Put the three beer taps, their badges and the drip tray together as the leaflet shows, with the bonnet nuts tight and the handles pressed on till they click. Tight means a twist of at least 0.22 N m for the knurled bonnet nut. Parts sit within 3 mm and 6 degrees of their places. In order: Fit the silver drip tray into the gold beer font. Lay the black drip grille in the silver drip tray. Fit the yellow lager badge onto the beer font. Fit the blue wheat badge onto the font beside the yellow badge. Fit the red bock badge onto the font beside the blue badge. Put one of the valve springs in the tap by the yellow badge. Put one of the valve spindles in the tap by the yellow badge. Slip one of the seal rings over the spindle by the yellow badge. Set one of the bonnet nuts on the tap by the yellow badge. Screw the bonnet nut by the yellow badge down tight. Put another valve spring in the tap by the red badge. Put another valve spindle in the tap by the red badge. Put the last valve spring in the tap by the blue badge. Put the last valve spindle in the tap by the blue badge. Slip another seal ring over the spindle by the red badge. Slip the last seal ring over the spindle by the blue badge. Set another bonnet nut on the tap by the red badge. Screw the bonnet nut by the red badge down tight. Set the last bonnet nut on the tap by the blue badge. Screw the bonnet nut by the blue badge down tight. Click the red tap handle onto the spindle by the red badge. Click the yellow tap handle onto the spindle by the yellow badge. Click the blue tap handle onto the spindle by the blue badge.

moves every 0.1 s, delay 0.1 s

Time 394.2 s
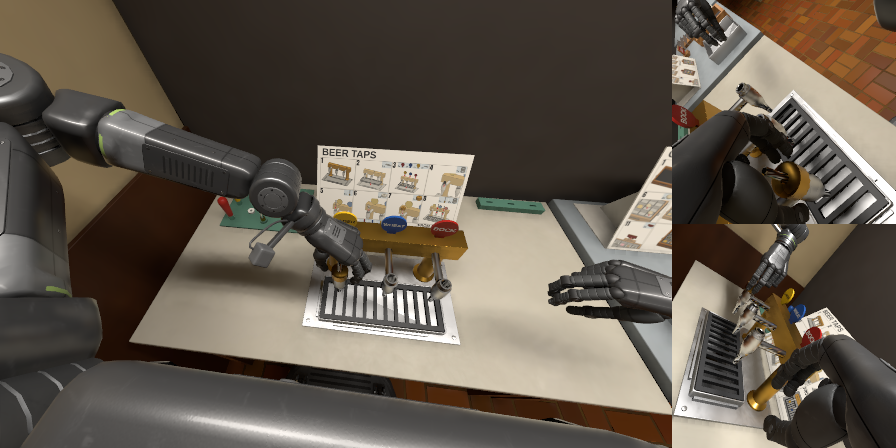C553 R605604281468592522417461540026t515526624i524567626m507568626r490540566l479539560e630560192 L508610302495600501405495532050t515485625i524421625m506420625r490460566l479461560e409530313 E507552

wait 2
Lt500497500i500503500m500502500
Lt500495500i500505500m500504500
Lt500495500i500505500m500504500
Lt500495500i500505500m500504500
Lt500496500i500505500m500504500
Lt500496500i500505500m500504500
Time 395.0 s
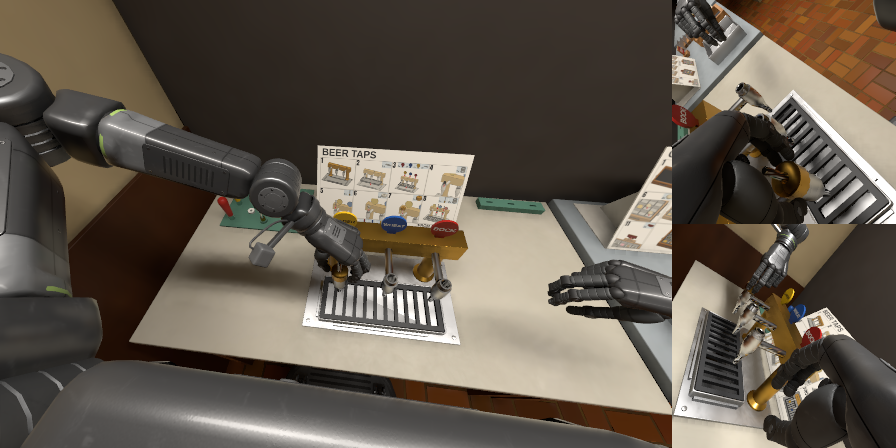C553 R605604281468592522417461540026t515526624i524567626m507568626r490540566l479539560e630560192 L508610302495600501405495532038t515479625i524427625m506425625r490460566l479461560e409531313 E507552

Lt500496500i500505500m500504500
Lt500495500i500505500m500504500
Lt500500499i499500500m500504501
Lt500494499i499503499m500501500
Lt501482495i499509497m500506497r500500497l500500498
Lt502472491i499514496m500511495
Lt502477493i499512497m500509496r500500497l501500497
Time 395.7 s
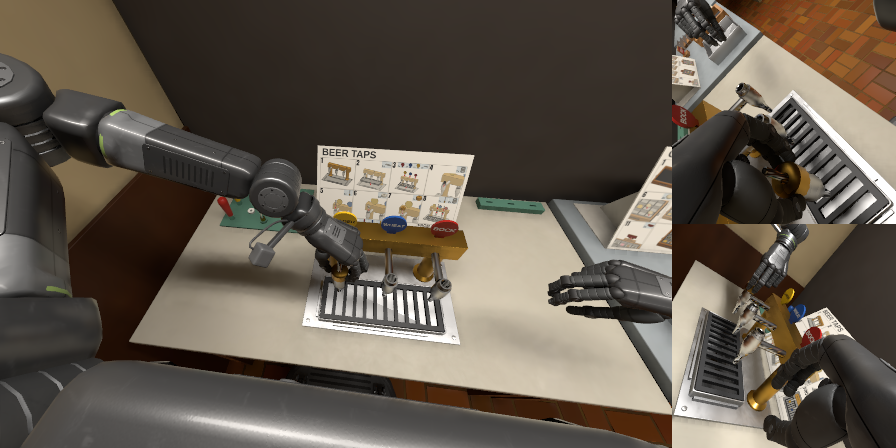C553 R604604281468592522417461540026t515526624i524567626m507568626r490540566l479539560e630560192 L508610302495600501405495532030t515476624i524432625m506430625r490460566l479461559e409531313 E507552

Lm500509497r500500497
Lt502476493i498513497m499511497l501499498
Lt502474492i498514496m499511496r500500497l500500498
Ll500500498
Lr500499497l500500498
L499499500500501500500l500499498
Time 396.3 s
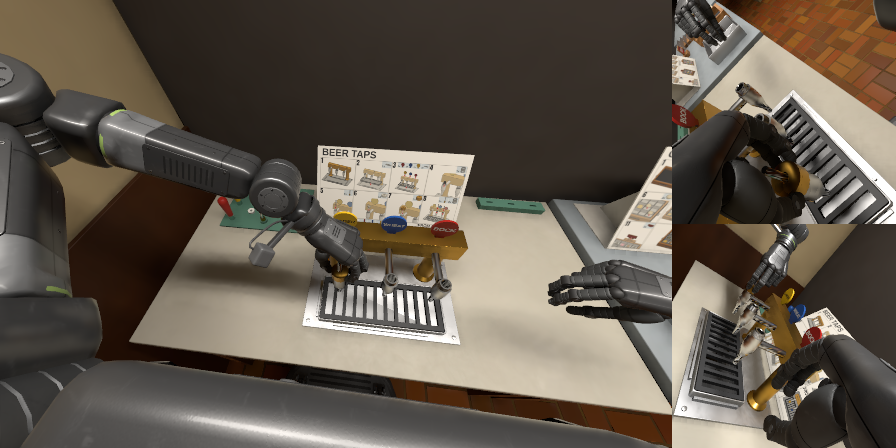C553 R605604281468592522417461540026t515526624i524567626m507568626r490540566l479539560e630560192 L508610302495600501405495532028t515475624i524432625m506431625r490460560l479460554e409531313 E507552

L499499499500503500500r500499497l500499498
L498500499500504500500
Lt502473491i498514496m500512496r500499498l500499498e501499500
Lt502470489i497516495m500513495
L499499499r500499499
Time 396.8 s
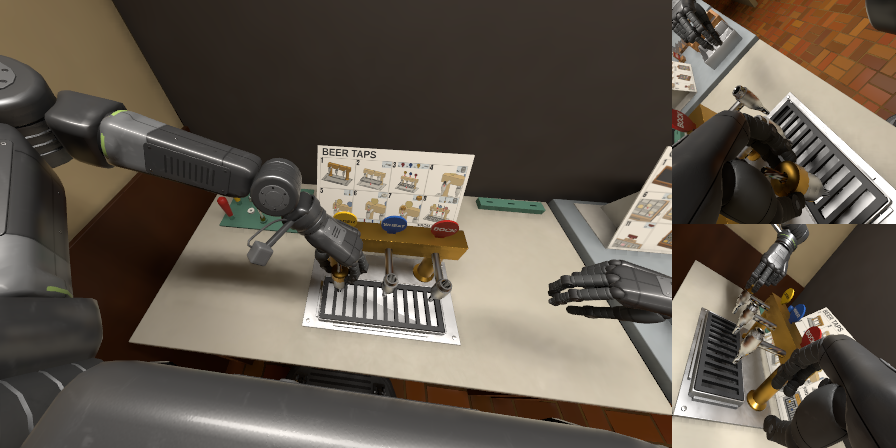C553 R605604281468592522417461540026t515526624i524567626m507568626r490540566l479539560e630560192 L507610302495600501407495535028t516474624i524432625m505431625r490458557l478459551e409531313 E507552

Lr500499499
Lm501513495
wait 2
L499499499500502500500
L498499498500504500500
hold
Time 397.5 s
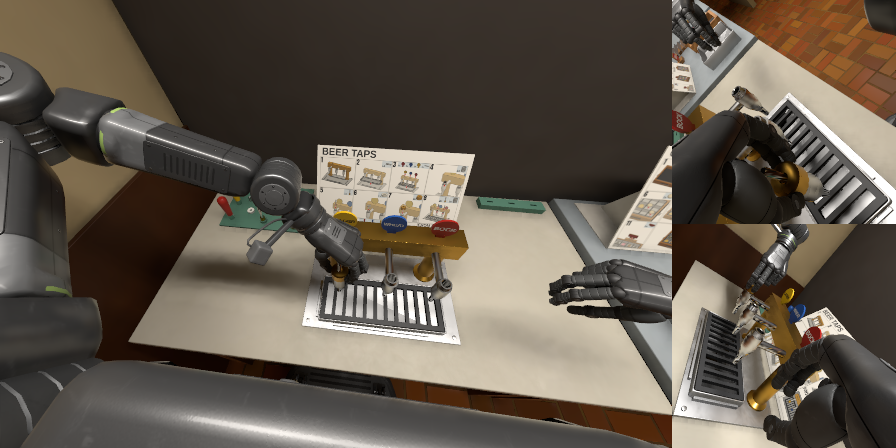C553 R604604281468592522417461540026t515526624i524567626m507568626r490540566l479539560e630560192 L507610301495600502407494536028t515474624i523432625m506431625r490457556l478458551e410530313 E507552

hold
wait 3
L498499497500502500500
L498499496500504500500
L498499496499504500500
hold
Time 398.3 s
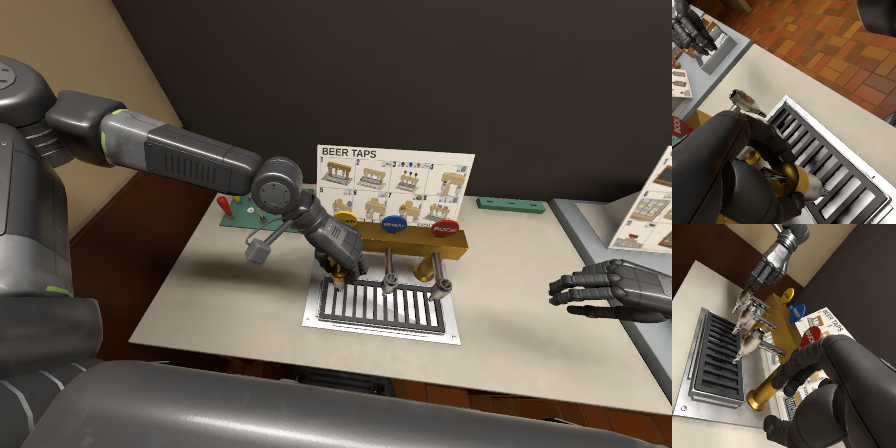C553 R604604281468592522417461540026t515526624i524567626m507568626r490540566l479539560e630560191 L507610301495600502408494540028t515474624i523432625m506431625r490457556l478458551e409531313 E507552

hold
hold
Lt501471490m500514495
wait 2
L498499496500503500500
L497499495500504500500
L497499495500504500500
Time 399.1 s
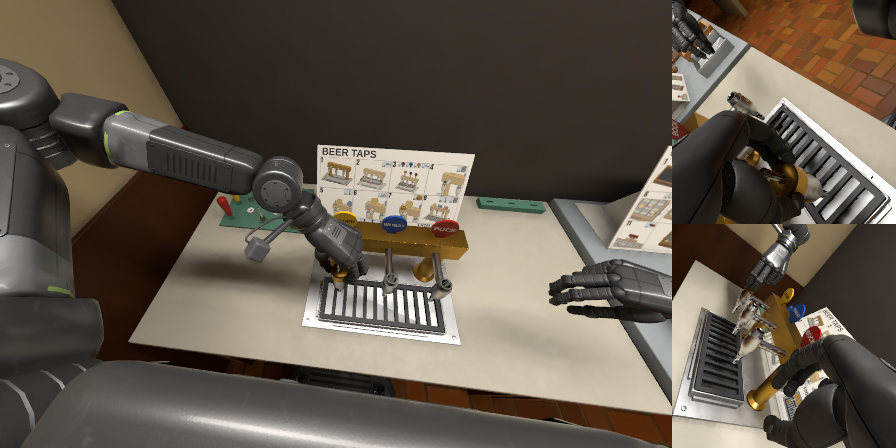C553 R604604281468592522417461540026t515526624i524567626m507568626r490540566l479539560e630560191 L507610301495600502409495542028t515474624i523433625m505431625r490457556l478458551e409532313 E507552

hold
hold
Lt501471489i499514496
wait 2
L497499495499503500500
L497499495499504500500
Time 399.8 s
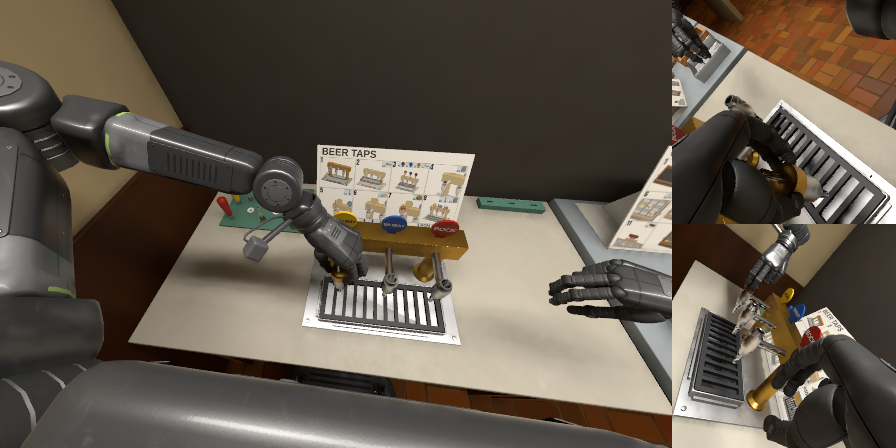C553 R604604281468592522417461540026t515526624i524567626m507568626r490540566l479539560e630560191 L507610300495600502411495544027t515474624i524434625m505430625r490457556l478458551e409533313 E507552

L497499495
hold
hold
Lm501516494
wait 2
L497499495500504501500
L497499494500505501500
hold
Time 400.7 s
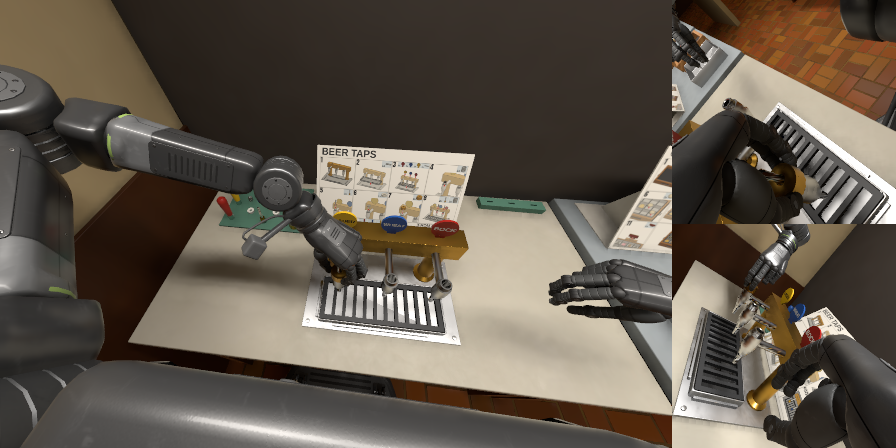C553 R604604281468592522417461540026t515526624i524567626m507568626r490540566l479539560e630560191 L507610300495600502412495548026t514474624i524435625m505430625r490457556l478458551e409534313 E507552

L498499496500502500500t504471490i499509497m501516493
hold
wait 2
L499499499500500500500
Lt506471490i498507498
hold
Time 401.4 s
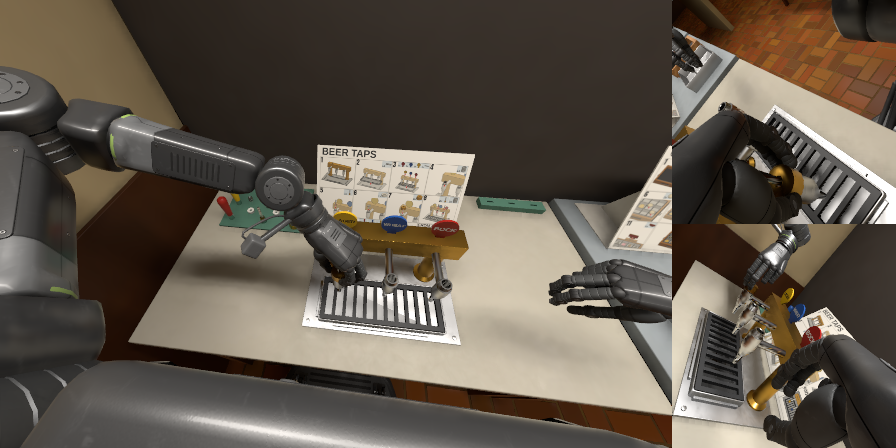C553 R604604281468592522417461540026t515526624i524567626m507568626r490540566l479539560e630560191 L507610299495600503414495550025t513474624i524438624m506430625r490457556l478458551e409535314 E507552

hold
L499499500
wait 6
Lt506471489m499517493
Lt505476492i499506498m499514495
Lt502491498i499502499m500505498
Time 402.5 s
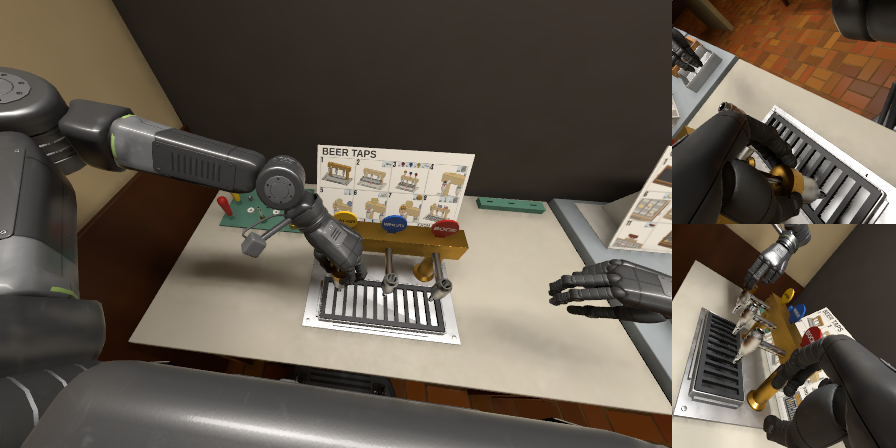C553 R605604281468592522417461540026t515526624i524567626m507568626r490540566l479539560e630560192 L507610299495600503414495550025t514473624i524437624m506430625r490457556l478458551e409535314 E507552

Lt500501500i500499500m501500500
Lt500501500i500499500m501499500
Lt500502500i500498500m501498500
Lt500502500i500497500m500498500
Lt500505500i500494501m500495500r500500501l500500501
Lt501510500i500488501m500490500r500501504l500501504
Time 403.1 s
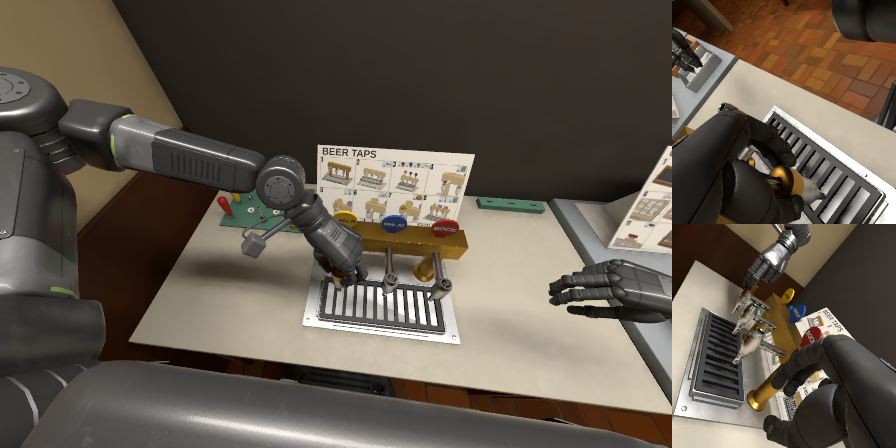C553 R605604281468592522417461540026t515526624i524567626m507568626r490540566l479539560e630560192 L507610299495600503414495551031t513477624i524435624m507427625r490457556l478458551e409535314 E507552

Li500489500m500492500r500503505l500501503
L499500501t501505500i500492500m500497500r500502506l501502505
Lm500502500r500500504l500500503
Lr500500504l500500503
Li500499500l500500502
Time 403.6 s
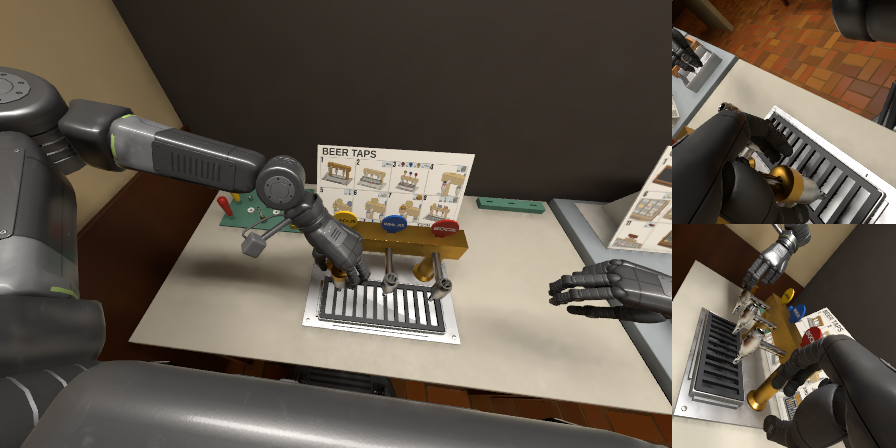C553 R605604281468592522417461540026t515526624i524567626m507568626r490540566l479539560e630560192 L507610299495600503414494550051t514486624i524422625m506419625r490460563l478460556e409535314 E507552

Lr500500502l501501503
hold
Lr500500501
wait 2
L499499500500498500500
L500499499499496500500
L501499501499493500500
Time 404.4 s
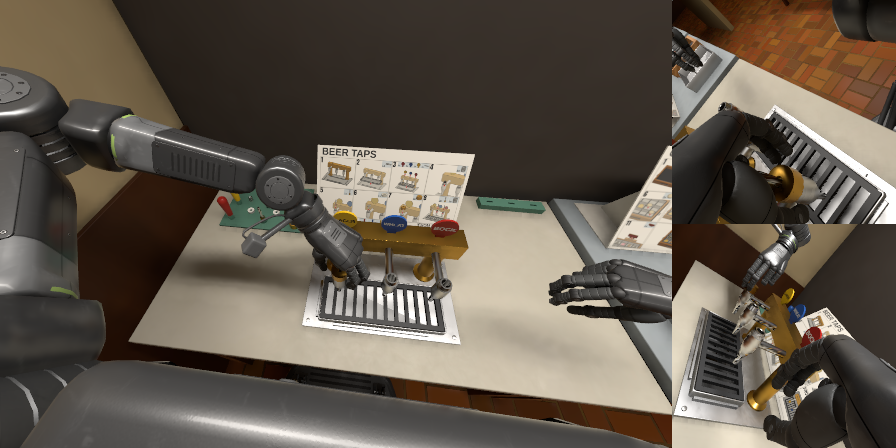C553 R605604281468592522417461540026t515526624i524567626m507568626r490540566l479539560e630560192 L507610299495600503413494550051t515486624i524421625m506421625r490460566l479461560e409535314 E507552

L501500504500490500500
L502500506500490500500
L502500506500491500500
L501499505500493500500
L500499503500494500500
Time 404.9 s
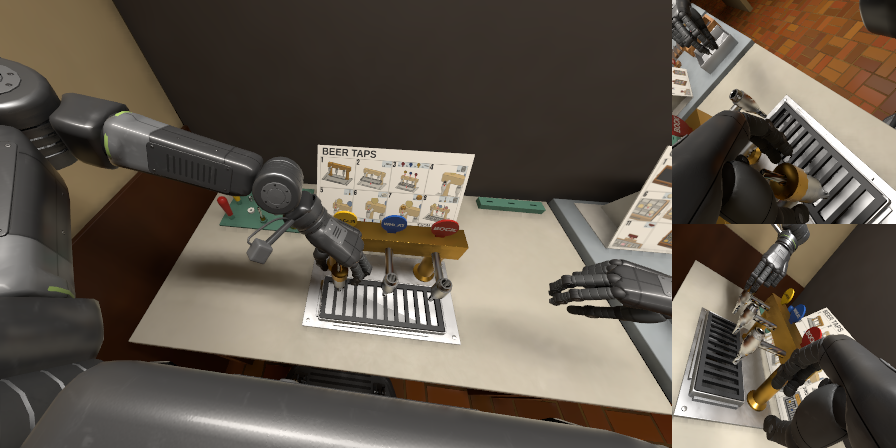C553 R605604281468592522417461540026t515526624i524567626m507568626r490540566l479539560e630560192 L508610301495600501407495537051t515486624i524421625m506421625r490460566l479461560e410532314 E507552

L500499502
hold
hold
hold
Lt500495500i500505500m500505500
hold
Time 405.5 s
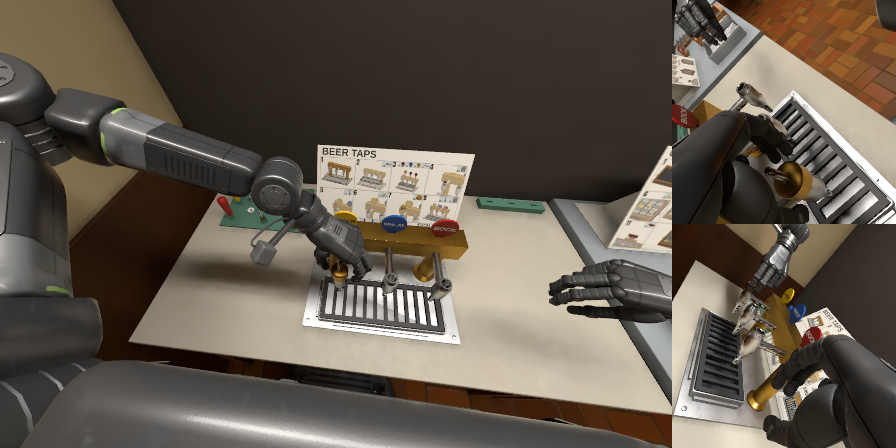C553 R604604281468592522417461540026t515526624i524567626m507568626r490540566l479539560e630560192 L508610302494600501405494532050t515486624i524421625m506421625r490460566l479461560e410531313 E507552

Lt500495500i500505500m500505500
Lt500496500i500505500m500505500
Lt500496500i500505500m500505500
Lt500496500i500505500m500505500
Lt500496500i500505500m500505500
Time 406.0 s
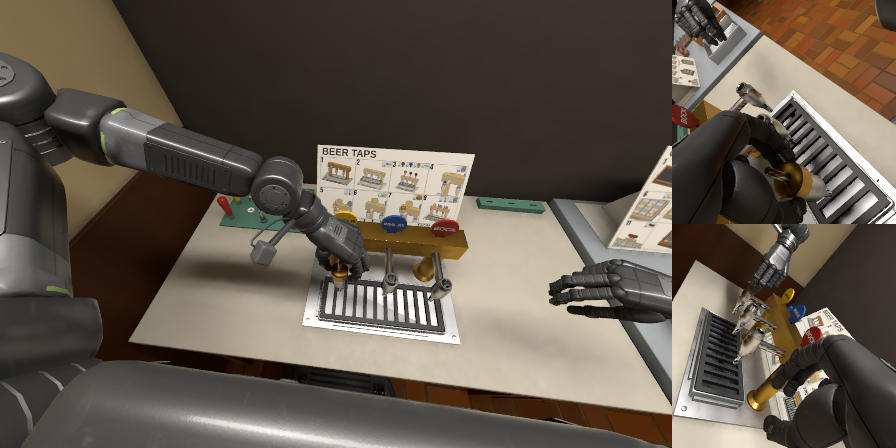C553 R605604281468592522417461540026t515526624i524567626m507568626r490540566l479539560e630560192 L508610302494600501405494532035t515479624i524430625m506430625r490460566l479461560e410531313 E507552

Lt500501500i500505500m500505500
Lt500499500i500501500m500501500
Lt501487497i499505498m500504498r500500499l500500499
Lt503475493i498510497m499509496r500500497l500500497
Lt503468489i498514495m499513494
Li498515496m499513495r500500497l501500497
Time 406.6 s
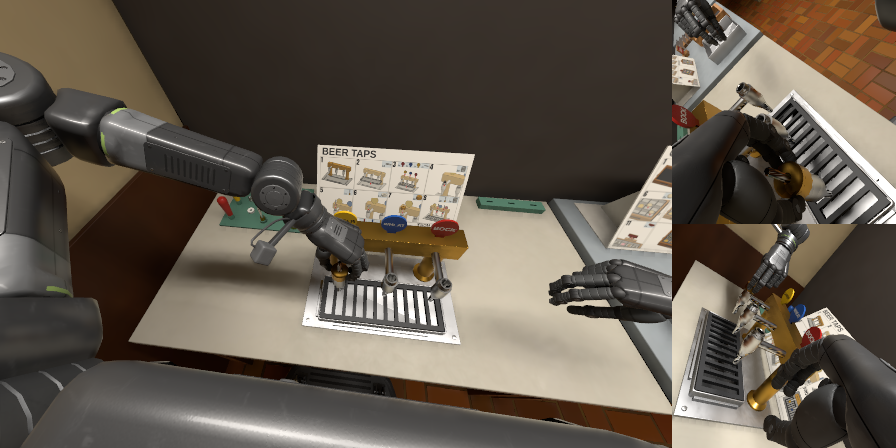C553 R604604281468592522417461540026t515526624i524567626m507568626r490540566l479539560e630560192 L508610302494600501405494532029t515477624i524432625m506433625r490460565l479461559e410531313 E507552

Li498516496m500514495r500500497l501499498
Lt504470490l501499498
Lr500500497l500500498
hold
Li498515495r500499497l500500498
hold
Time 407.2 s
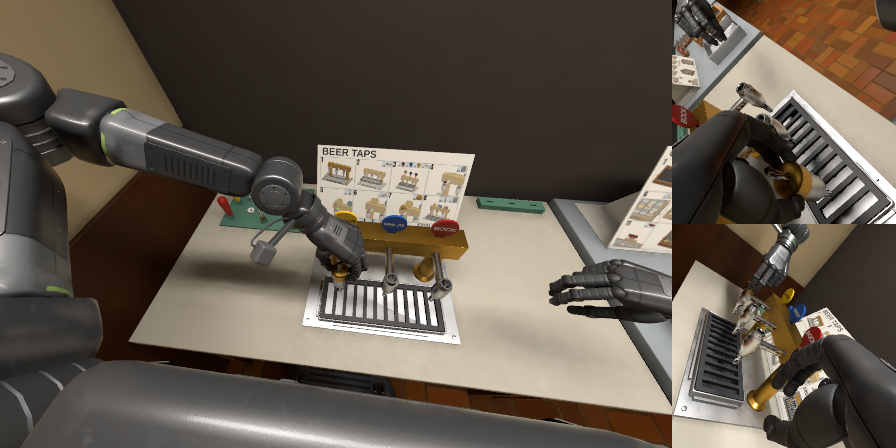C553 R605604281468592522417461540026t515526624i524567626m507568626r490540566l479539560e630560192 L508610302495600501405495532028t514476624i524433625m506434625r491460559l479460554e410531313 E507552

hold
L499499500500501500500r499499498l500499498
L499500501500502500500
L499500501500503500500
L498499501500505500500r500498499l500499499
L498499500500505500500
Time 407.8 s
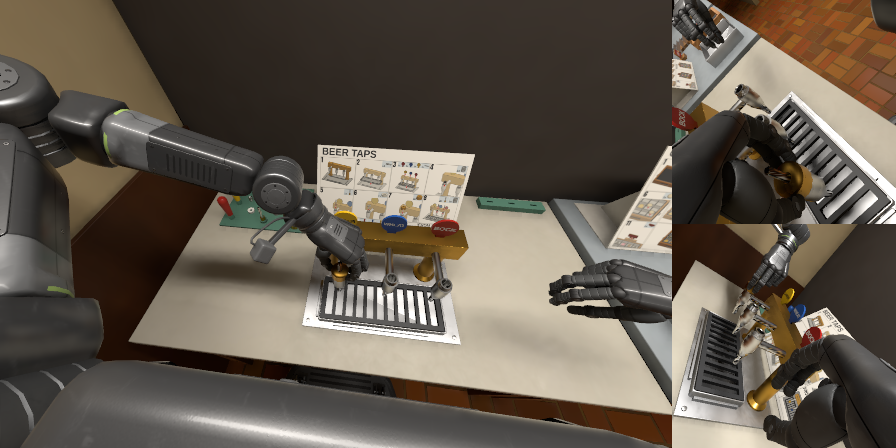C553 R605604281468592522417461540026t515526624i524567626m507568626r490540566l479539560e630560192 L508610302495600501406494535028t515476624i524433625m506434625r490458556l478459551e410531314 E507552

L499500500500505499500
L499500500500505500500
L498499500500506500500e503502502
L499499500500506500500
L499500500500505500500
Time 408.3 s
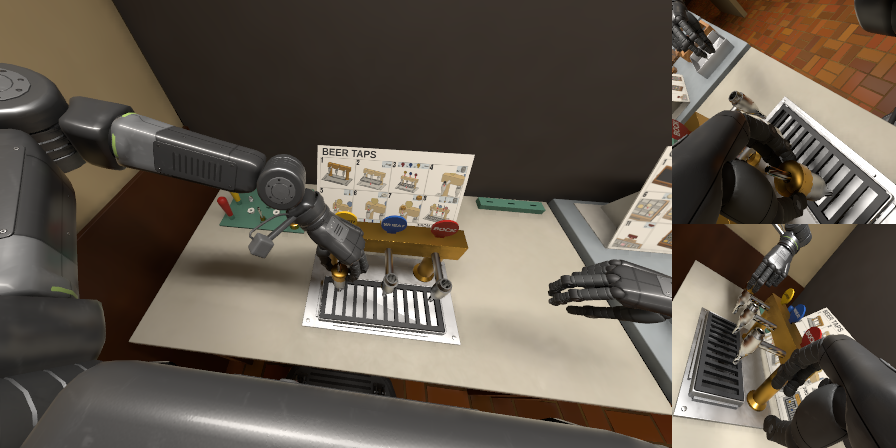C553 R604604281468592522417461540026t515526624i524567626m507568626r490540566l479539560e630560192 L508610302495600502410495543028t517476624i524432625m506434625r490457555l478458550e410534314 E507552

L498500500500505500500t499470490i498517495
L498499500500505500500
L498500500500505500500
Lt497471490
L498500499500503500500
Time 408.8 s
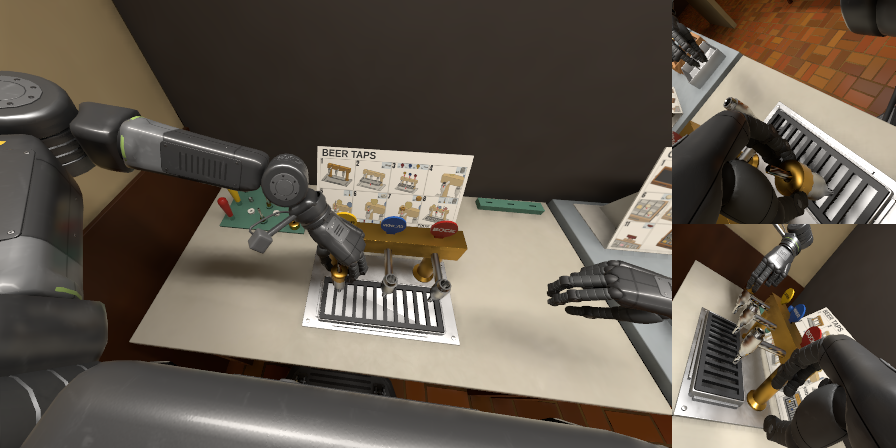C553 R604605281468592522417461540026t515526624i524567626m507568626r490540566l479539560e630560192 L508611302495600502413495549028t519475624i524432626m506434625r490457555l478458550e410536315 E507552

hold
L498500499500503500500
Lt495471490
L498500500499503500500
hold
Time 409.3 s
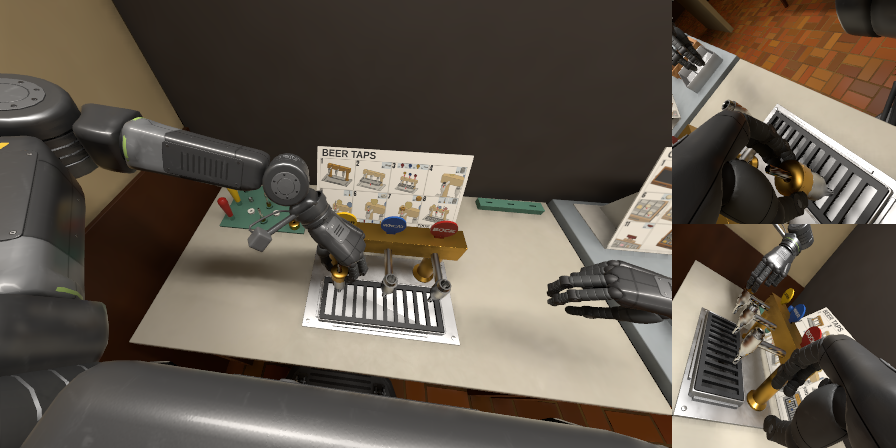C553 R604605281468592522417461540026t515526624i524567626m507568626r490540566l479539560e630560192 L508611302495600502414495551028t518475624i523432626m506434625r490457555l478458550e410537315 E507552

L499499500500499500500
L499499500501499500500t493471490
hold
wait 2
Lt495482495i499510497m500508497
Lt499497500i500502500m500501500
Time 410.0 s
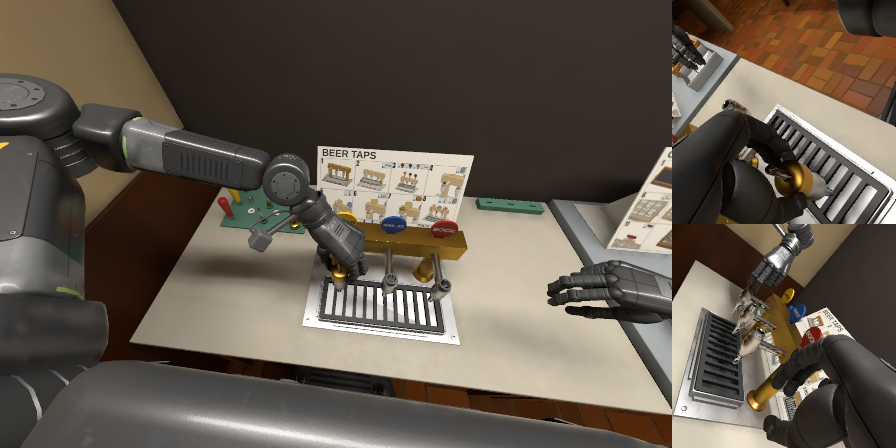C553 R604605281468592522417461540026t515526624i524567626m507568626r490540566l479539560e630560192 L508611302495600503414495551028t518476624i523431625m506434625r490457555l478458550e410537315 E507552

Lt500501500i500499500m500499500
Lt500501500i500499500m500498500
Lt499501500i500498500m500498500
Lt499502500i500498500m500498500
Lt499507500i500493500m500492500r500502502l500501502
Lt498509500i500491500m501488500r500501504l500501503
Lm501491500r500502507l501502506
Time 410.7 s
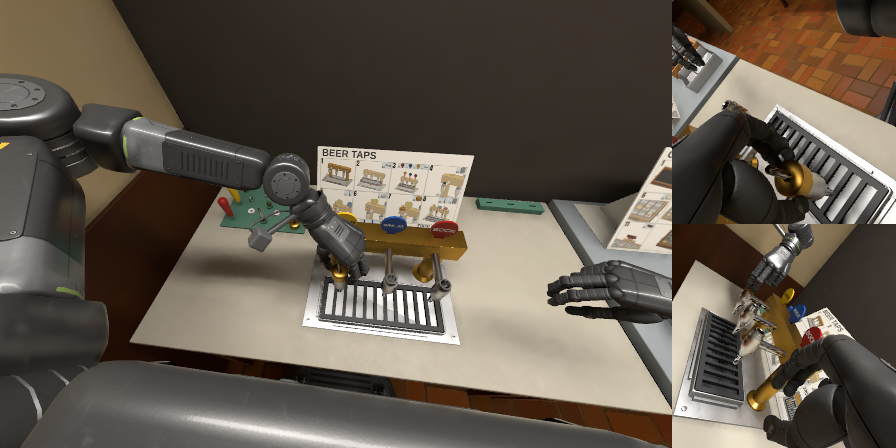C553 R605605281468592522417461540026t515526624i524567626m507568626r490540566l479539560e630560192 L508610302495600503414495551038t517480625i523427626m506429625r490457556l478458551e411537315 E507552

Ll500501503
Lt499501500r500501503
Lr500500502l500500502
Lr500500502
Lr500500502
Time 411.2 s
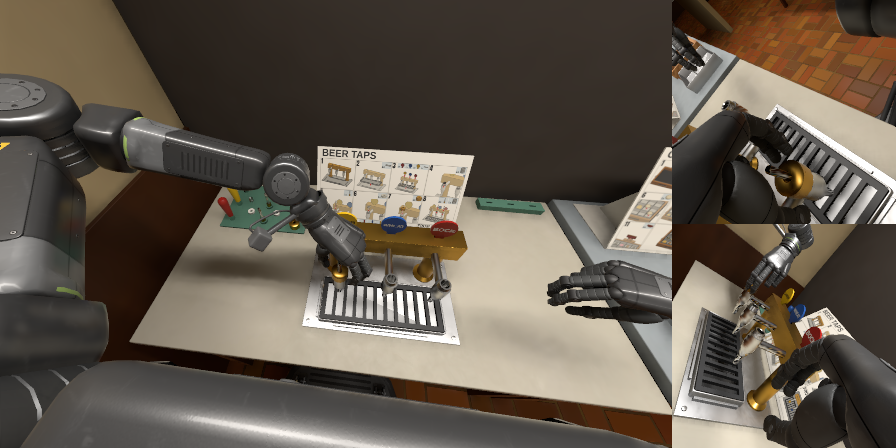C553 R605605281468592522417461540026t515526624i524567626m507568626r490540566l479539560e630560192 L508610302495600503414495551053t515487625i523420626m507420626r490459563l478460557e411537315 E507552

Lr500500502l500500502
hold
Ll501501502
Re499507499
L499496501
L499491501
L499486501500497500500
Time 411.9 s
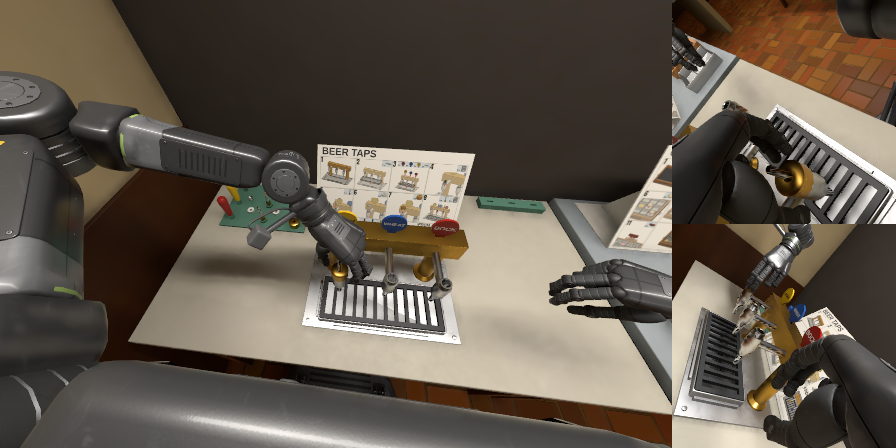C553 R604604281468592522417461540026t515526624i524567626m507568626r490540566l479539560e630561192 L508609302495600503414495551053t515487625i523420626m507420626r490459566l479461560e410536315 E507552

L498484501500494500500
L498482502500490500500
L497482502499488500500
L497482504499486500500
L496483506500485500500
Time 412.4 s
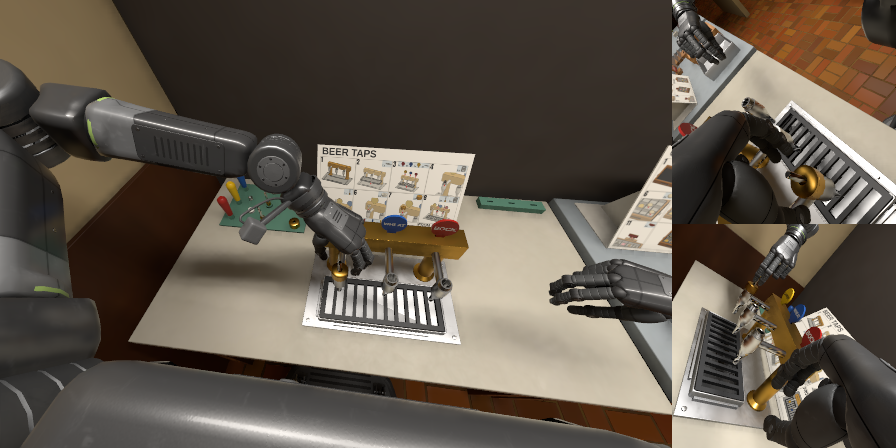C553 R604604281468592522417461540026t515526624i524567626m507568626r490540566l479539560e630561192 L508601303495600501408495539053t515487625i523420626m507420626r490459566l479461560e408531312 E507552

L493484510500485500500
L491485514500486500500e489486487
L489488517500487500500
L489490518500488500500
L490492516500490500500
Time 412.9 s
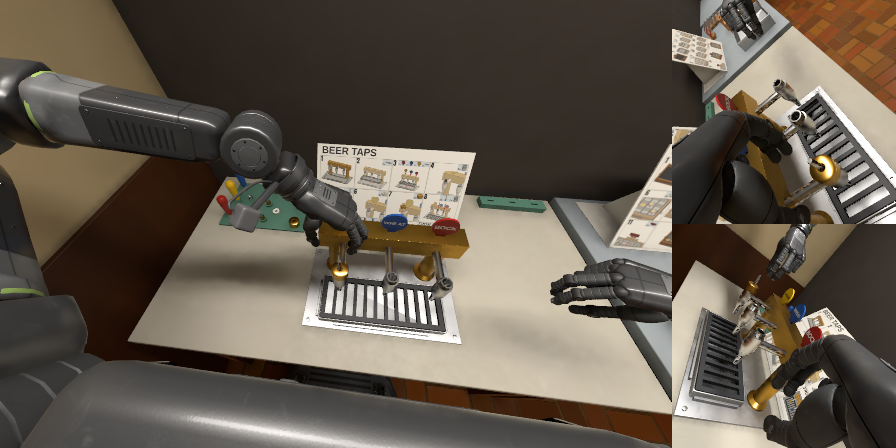C553 R604603281468592522417461540026t515526624i524567626m507568626r490540566l479539560e630561192 L504593309495600500401495516053t515487625i523420626m507420626r490459566l479461560e402524306 E507552

L492495513500493500500
L495497508500496500500
hold
hold
hold
hold
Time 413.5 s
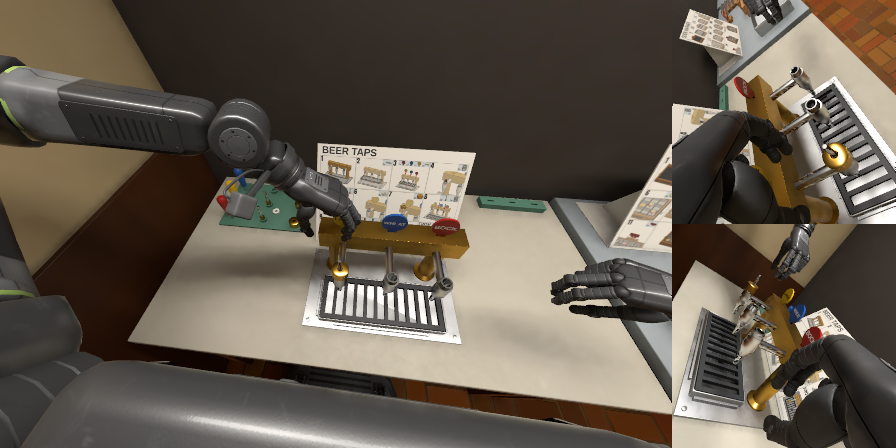C553 R605603281468592522417461540026t515526624i524567626m507568626r490540566l479539560e630561191 L502591314495600500400495507053t515487625i523420626m507420626r490459566l479461560e399523304 E507552

Lt500504501i499494501m499508496
Lt500513501i496485501m498526483
Lt500520499i495480499m499534464
Lt500519498i494482497m501524458
Lt500513497i495490497m501510469
Lm501502486
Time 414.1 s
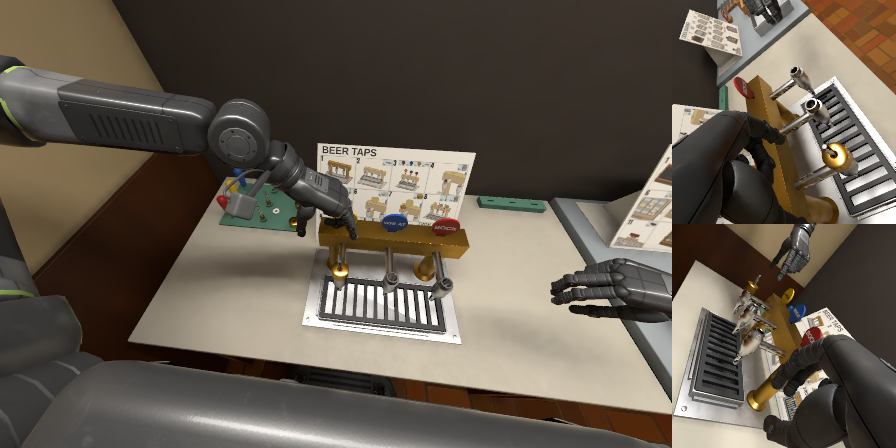C553 R605603281468592522417461540026t515526624i524567626m507568626r490540566l479539560e630561191 L502591314495600500400495507065t515506625i518399625m505455590r490459566l479461560e399523304 E507552

Lm500501495
hold
L497499502500499500500t500491501i500504501m500500499
L491498507500497500500t500485502i500509502
L484497513500495500500t500483501i500512501
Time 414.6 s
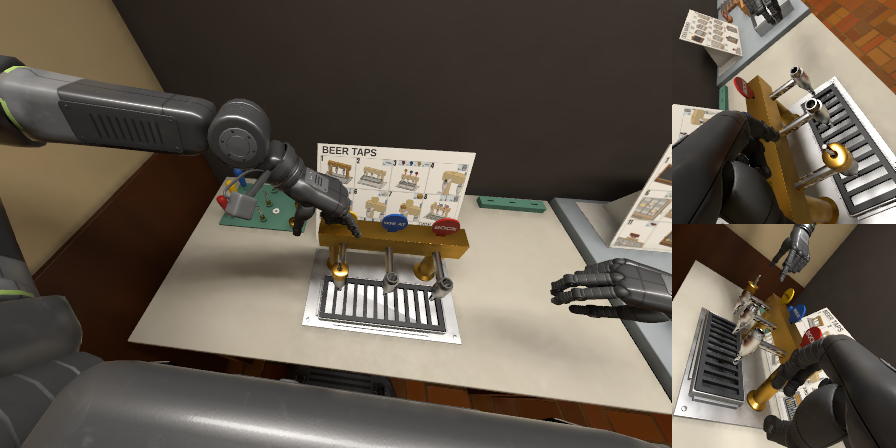C553 R605603281468592522417461540026t515526624i524567626m507568626r490540566l479539560e630561191 L502591314495600500400495507069t515510623i515396624m506457575r490459566l479461560e399523304 E507552

L477496519500492500500t500486500i500514500e483503487
L473497524500490500500t500488500i500511500
L472497528500489500500t500487500i500512500
L472500532500488500500t500486500i500513500
L476502534500488500500t500489500i500512500
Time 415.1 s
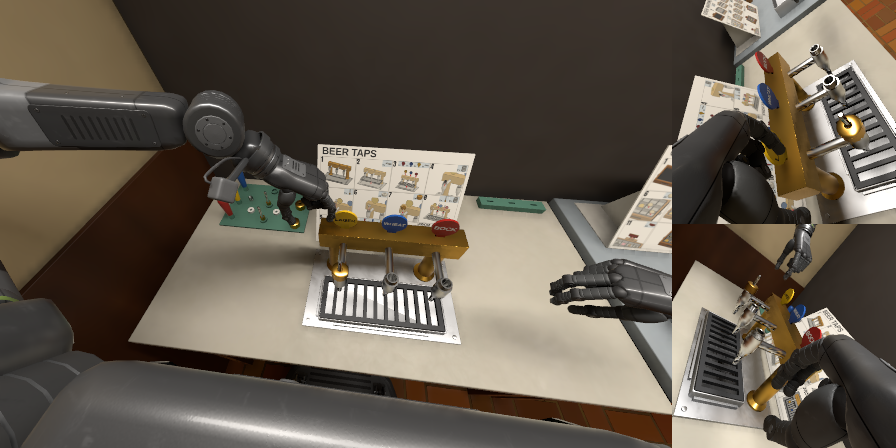C553 R605603281468592522417461540026t515526624i524567626m507568626r490540566l479539560e630561192 L491590324495600499400495493036t515487624i515415625m506457575r490459566l479461560e391526298 E507552

L479506536500489500500t500492500i500512500e495504496
L480510538500489500500t500499500i500504500m500500499r500500499l500500499
L481511539500489500500t500502500m500499500r500501500
L481511539500489500500t500502500i500501500m500499500
L481510539500489500500t500496499i500506499m500500499r500500499
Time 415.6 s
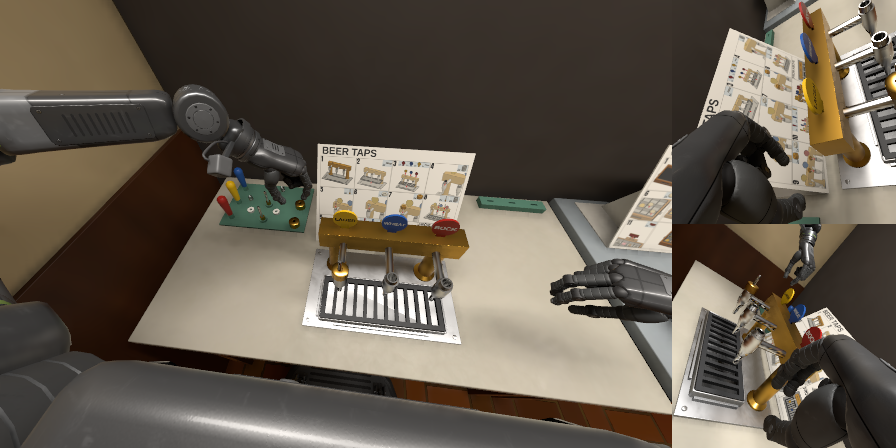C553 R605603281468592522417461540026t515526624i524567626m507568626r490540566l479539560e630561192 L480593342496600498404495474019t515477624i515429625m506456574r490460565l479461559e388529296 E507552

L482510538500489500500t500499500i500501500m500501500r500500501l500500501e504502505
L482512538501488500500t500498500i500501500
L483513538501488501500t500496499i500504499m500500499r500500499l500499499
L483515537500488501500t500501500i499500500m500499500r500499500l500499500
L484516537500488500500t500497499i500504499m500500499r500500499l500500499
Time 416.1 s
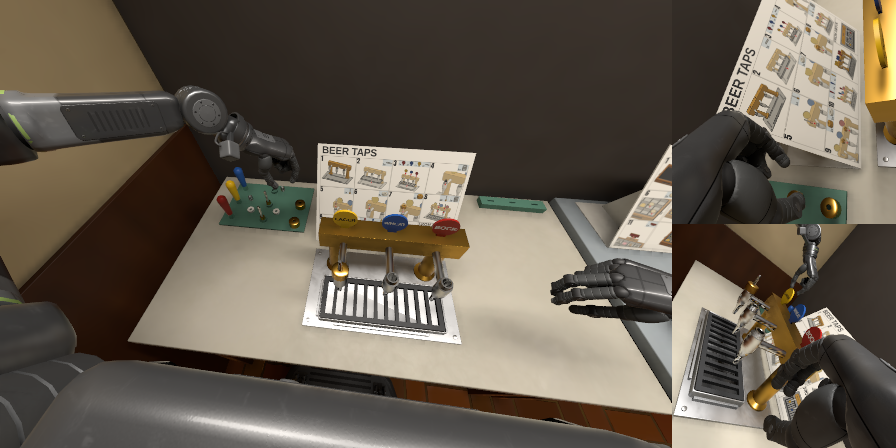C553 R605603281468592522417461540026t515526624i524567626m507568626r490540566l479539560e630561191 L471599361496600497410495456015t515475624i516432625m506457574r490460566l479461559e390532299 E507552

L484517536501489500500t500502501i500499501m500500501r500500501l500501501
L485517535501489500500t500496500i500503500m500500499r500500499l500500499e511506512
L485518534501489500500t500496500i500503500m500500497r500500497l500500497
L486519534500489500500t500501500i500498500m500500501r500500501l500500501
L485521534500489500500r500500502l500500502
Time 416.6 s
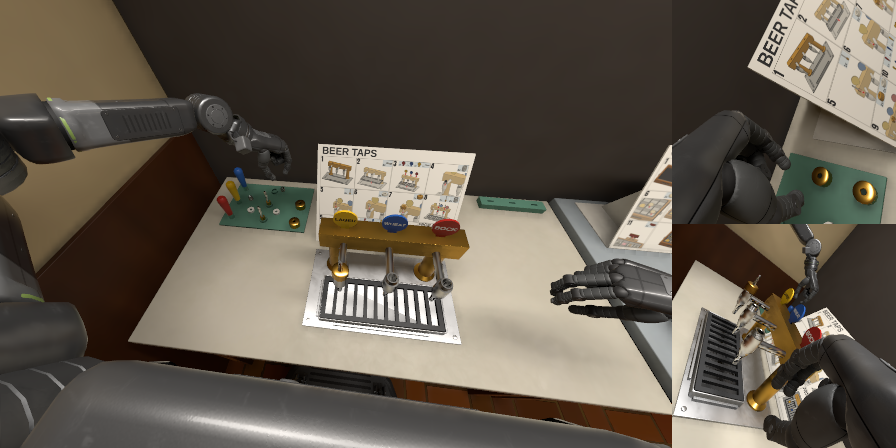C553 R605603281468592522417461540026t515526624i524567626m507568626r490540566l479539560e630561191 L464608380497600496421495439011t515472624i515435625m506457572r490460564l479461558e395536304 E507552

L486523535501490500500l500500502
L486525536501490500500e518515515
Re500499500 L486526535501490500500
L487528532501490500500
L489529529501490500500
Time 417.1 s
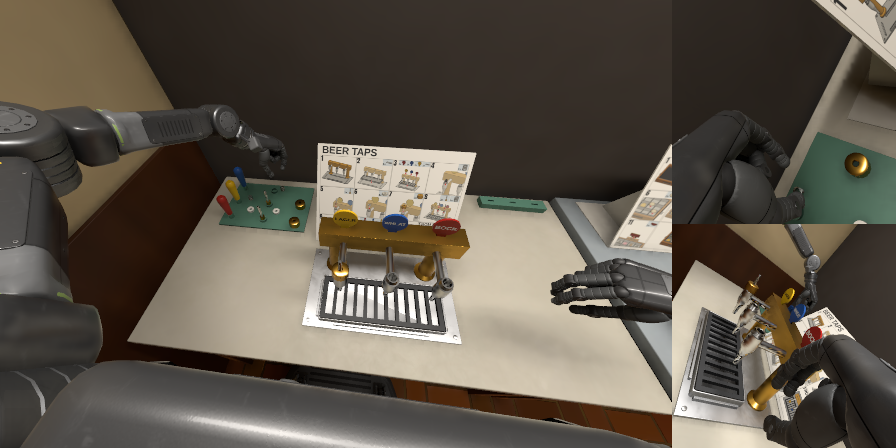C553 R605603281468592522417461540026t515526624i524567626m507568626r490540566l479539560e630561191 L456619397497600495433495426016t515475624i515431625m506457574r490460566l478461560e403543312 E507552

L491533524500490500500
L493533521500493500500
L495533516501495501500
L497533512501497501500
L498530509501498500500
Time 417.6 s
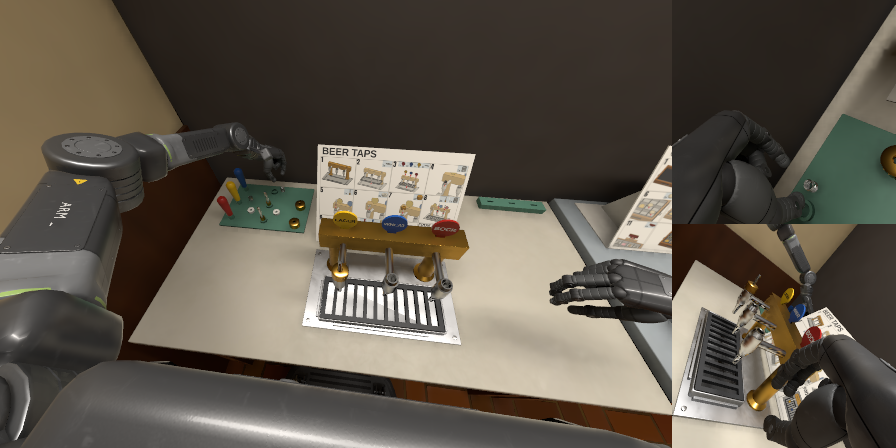C553 R605604281468592522417461540026t515526624i524567626m507568626r490540566l479539560e630561191 L452636409498600495443494418016t515475624i515431625m506457574r490460566l478461560e414557317 E507552

L498524506
L499516504501499500500
L500507502
hold
hold
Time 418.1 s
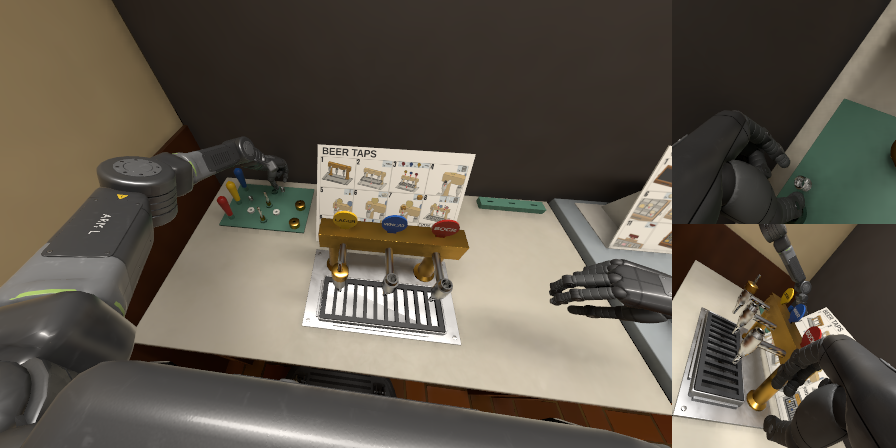C553 R605604281468592522417461540026t515526624i524567626m507568626r490540566l479539560e630561191 L451646412498600495445495416016t515475624i515431625m506457574r490460566l478461560e420567318 E507552

hold
L499500500
L499501500
L500503499
L500505499
L500506499
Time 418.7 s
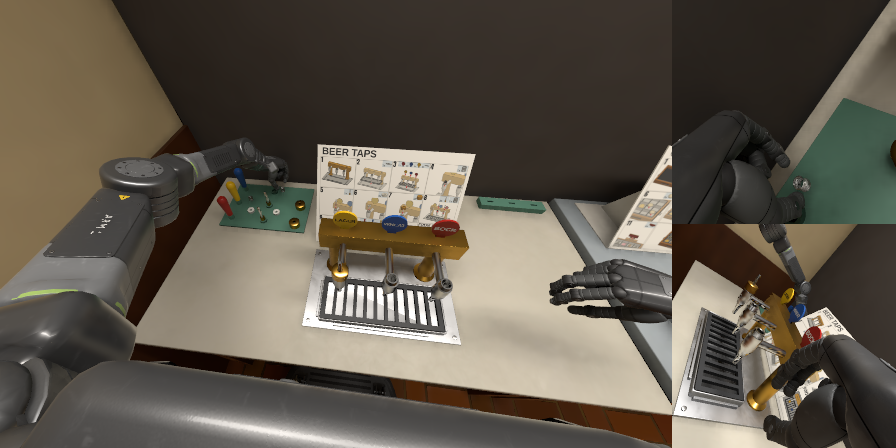C553 R605604281468592522417461540026t515526624i524567626m507568626r490540566l479539560e630561191 L452647412498600496445495416016t515475624i515431625m506457574r490460566l478461560e421567318 E507552

L500506500
L500505500
L500505500
L499506500
L499506499
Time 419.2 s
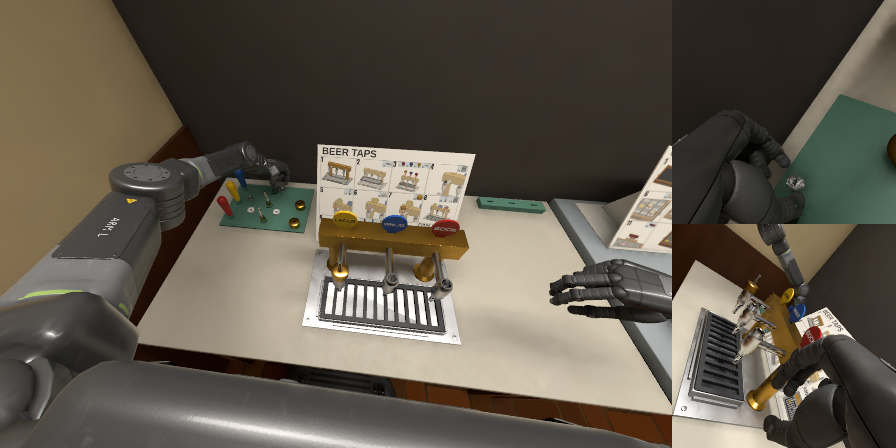C553 R605604281468592522417461540026t515526624i524567626m507568626r490540566l479539560e630561191 L452650412498600496445495416016t515475624i515431625m506457574r490460566l478461560e422570318 E507552

L499504499
L499502500
hold
hold
hold
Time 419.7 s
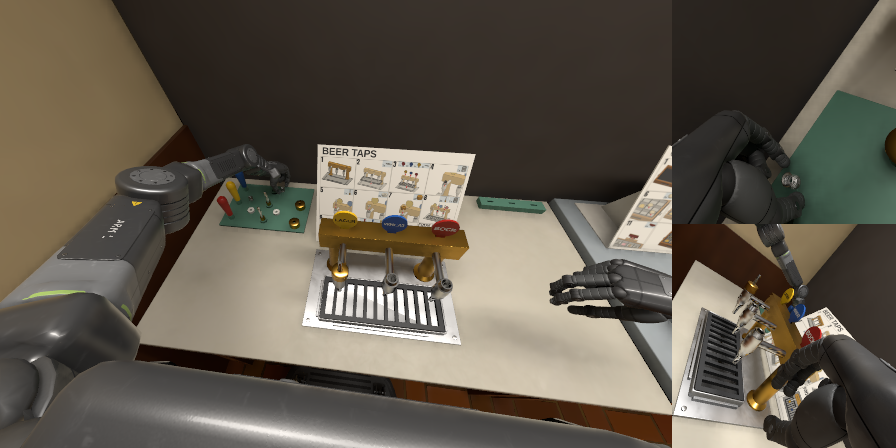C553 R605604281468592522417461540026t515526624i524567626m507568626r490540566l479539560e630561191 L452652412498600496445495416016t515475624i515431625m506457574r490460566l478461560e423572318 E507552

Lt500497500i500503500
Lt500496500i500504500
Lt500496500i500505500
Lt500497500i500505500
Lt500497500i500505500
Lt500497500i500505500
Lt499497500i500505500
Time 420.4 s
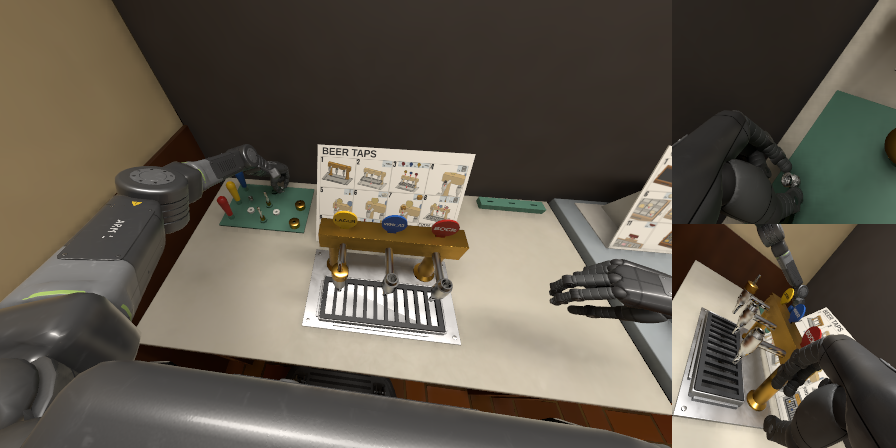C553 R605604281468592522417461540026t515526624i524567626m507568626r490540566l479539560e630561191 L452652412498600496445495416007t515470624i516438626m506457574r490460566l478461560e423571318 E507552

Lt500497500i501505500
Lt500499500i500503499
Lt501496499i501505498m500500498r500500498l501500498
Lm500500497r500500497
Lt501493499i501505499m500500497l501500497
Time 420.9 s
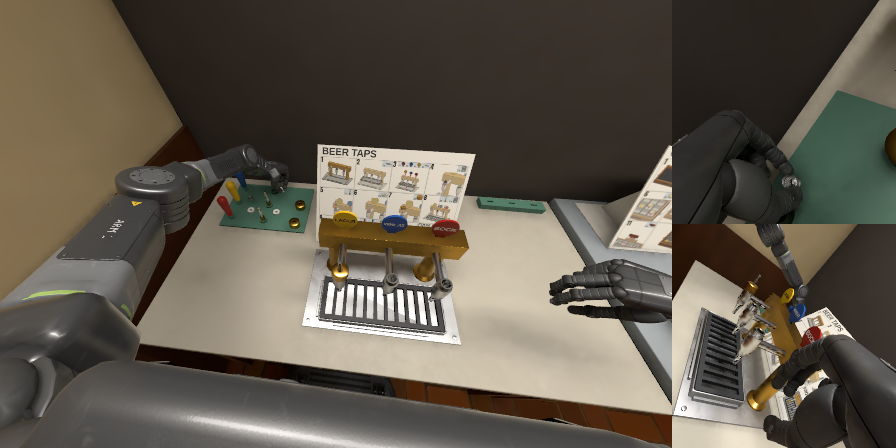C553 R605604281468592522417461540026t515526624i524567626m507568626r490540566l479539560e630561191 L452652412498600496445495416004t515469624i516442625m506457574r490460566l479461559e423571318 E507552

Lm500500497r500500497
Li501506498m500500497r500500497l500500498
L499495500m500500497l500499498
L499488500t500494498m500500497r500499498
L499478499l500499499e488480502
